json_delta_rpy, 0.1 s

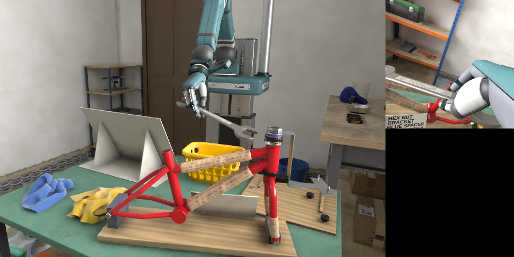R 701 126 1066, 23 34 -91, 95 -27 14, 0, tips 16 38 123, 16 55 125, 6 46 63. Base. Camera 1447 428 1234, -89 -38 -26, -40 92 2

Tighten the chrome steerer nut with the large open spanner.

{"arm": {"position": {"x": -2.2, "y": 3.3, "z": -0.5}, "rotation": {"roll": 0.9, "pitch": -1.5, "yaw": -0.2}}}
